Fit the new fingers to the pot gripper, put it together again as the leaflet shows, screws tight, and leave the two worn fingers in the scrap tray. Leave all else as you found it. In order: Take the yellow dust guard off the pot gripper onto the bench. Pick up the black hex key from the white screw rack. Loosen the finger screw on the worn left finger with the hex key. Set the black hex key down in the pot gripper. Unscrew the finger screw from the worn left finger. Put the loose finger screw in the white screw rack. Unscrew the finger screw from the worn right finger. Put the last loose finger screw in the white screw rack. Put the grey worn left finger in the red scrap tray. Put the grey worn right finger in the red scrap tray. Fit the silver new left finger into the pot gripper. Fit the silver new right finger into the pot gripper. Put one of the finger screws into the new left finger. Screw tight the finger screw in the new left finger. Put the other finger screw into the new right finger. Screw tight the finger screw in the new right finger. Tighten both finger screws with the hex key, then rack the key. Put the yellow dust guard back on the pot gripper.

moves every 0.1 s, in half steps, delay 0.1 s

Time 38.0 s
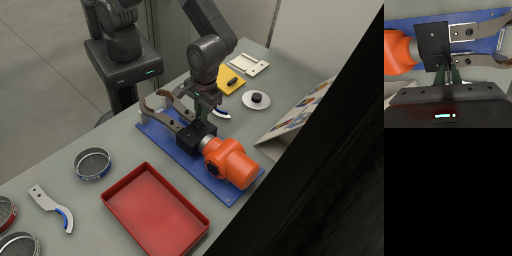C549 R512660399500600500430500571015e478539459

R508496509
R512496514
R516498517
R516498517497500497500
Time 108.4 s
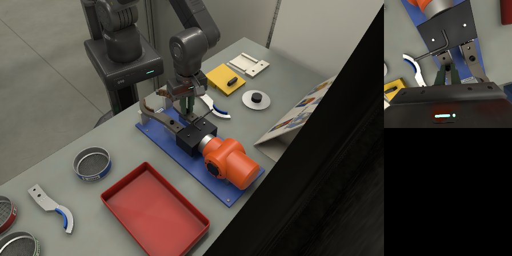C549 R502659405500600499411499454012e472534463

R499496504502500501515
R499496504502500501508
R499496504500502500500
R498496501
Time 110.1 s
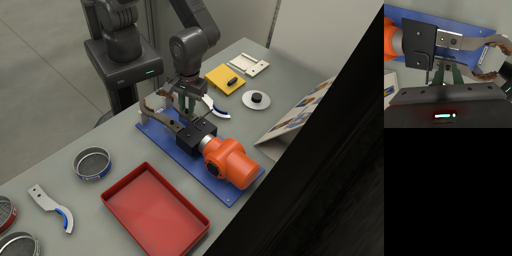C549 R501659406499600500417500556020e472534463

R498498501500602500500
R498498501500604500500
R499498502500604500500
R499500502500602500500
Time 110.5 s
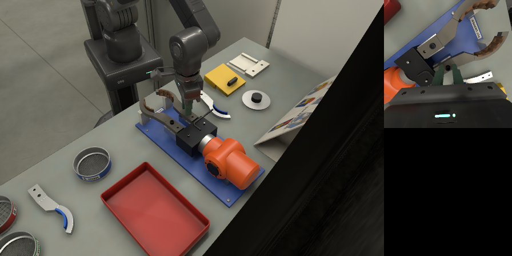C549 R501659406500600500480500598020e472534463

R499498502500602500500
R499498502500602500500
R498498501498604499500
R498500501498604499500
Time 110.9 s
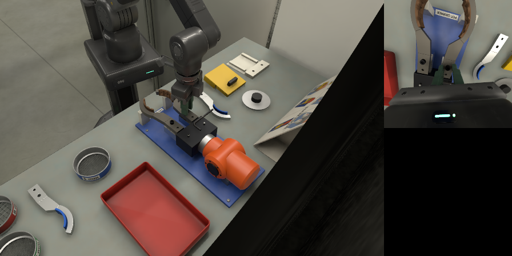C549 R501659406500600500553500585020e472534463

R499500502500602500500
R499500502501602498500
R499498502501604498500
R498498501500604500500
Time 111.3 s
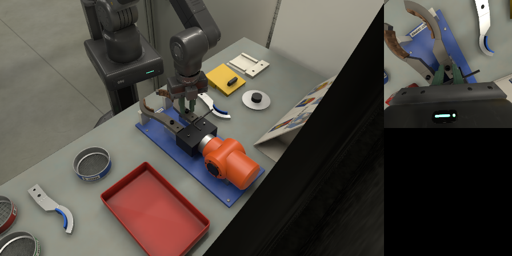C549 R501659406500600500597500524020e472534463

R498498499500602500500
R499498502500602500500
R499498502500602500500
R499498502498602499500
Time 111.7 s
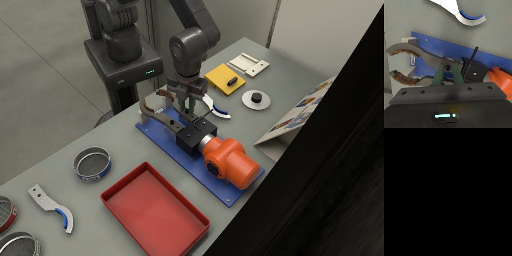C549 R501659406500600500586500450020e472534463

R498500501498604499500
R498500501500604500500
R498500501500602500500
R499498502500602500500
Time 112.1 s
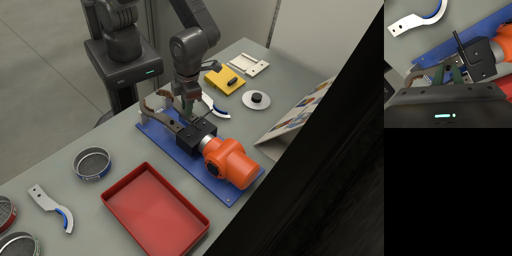C549 R501659406500600500527500404020e472534463

R499498502498600499500
R499498502498582499500
R499500502501558498500
R499500502501532498500
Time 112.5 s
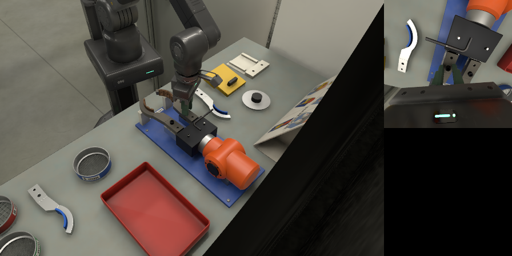C549 R502659406499600499458499409020e472534463

hold
R498498501
hold
R498498501500500500496
hold
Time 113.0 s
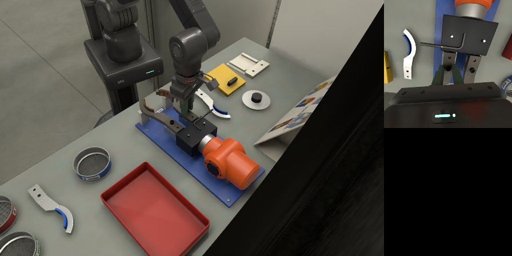C549 R502659406500600500446500416020e472534463

hold
hold
hold
R499498502500500500496
hold
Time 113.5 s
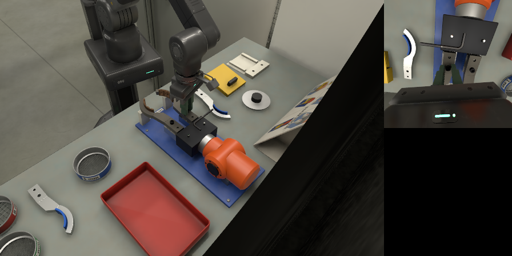C549 R502659406500600500446500416013e472534463

R499498502500500500497
hold
R499498502500500500497
R499498502500500500497
R499498502500500500497
R499498502500500500497
R499498502500500500497
R499498502500500500497
R499498502500496500497
R499498502500478500497
R499498502500456500497
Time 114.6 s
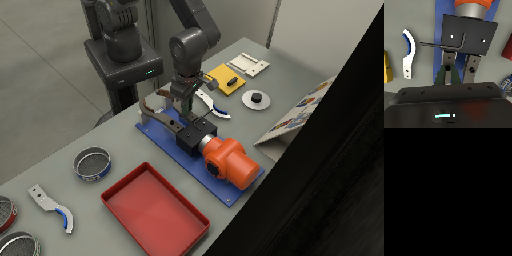C549 R502659406499600500447500415012e472534463

R499498502500430500497
R499498502500408500497
R499498502500398500497
R499498502500398500497
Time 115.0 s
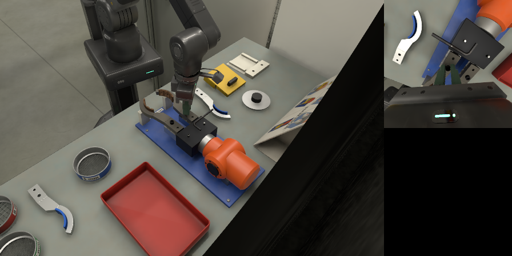C549 R501659406499600500493500400012e472534463

R499498502500398500497
R499498502501396498497
R499498502500396500497
R499498502500398500497
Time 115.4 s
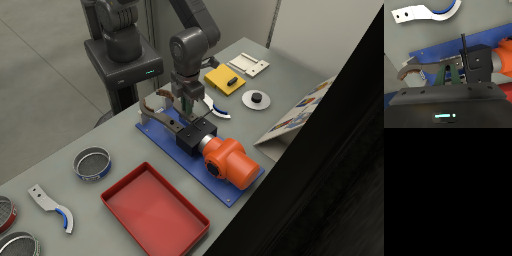C549 R501659406500600499564500423012e472534463

R499496502500398500497
R499496502500398500497
R499496502500396500497
R499496502500396500497
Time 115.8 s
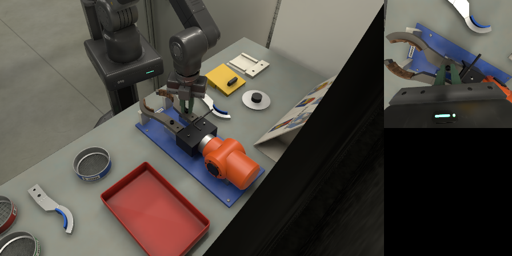C549 R501659406500600499599500489012e472534463

R499496502500398500497
R499496502500398500497
R499496502500396500497
R499496502500396500497
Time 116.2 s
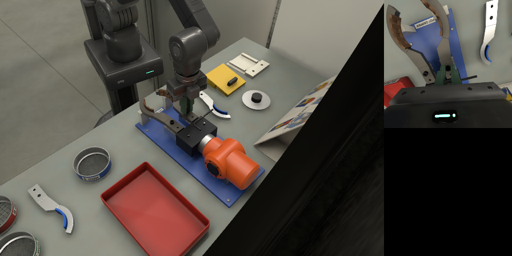C549 R501659406500600500579500561012e472534463

R499496502500398500497
R499496502500398500497
R499496502500398500497
R499496502500396500497
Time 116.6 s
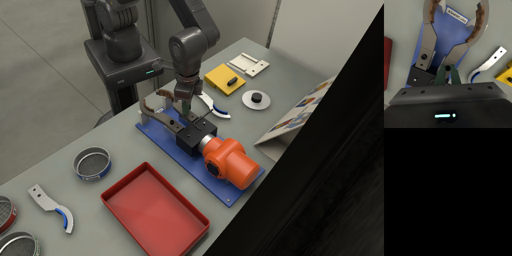C549 R501659406500600500505500600012e472534463

R499496502500396500497
R499496502500398500497
R499496502500398500497
R499496502500396500497
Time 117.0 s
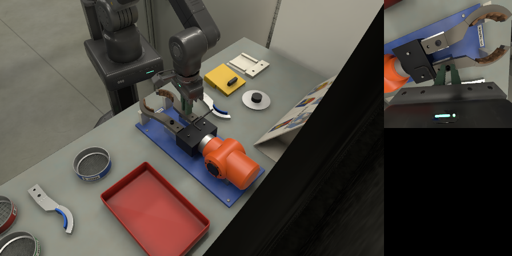C549 R501659405500600500434500575012e472534463

R499494502500396500497
R499494502500398500497
R499494502500398500505
R499494502500400500500
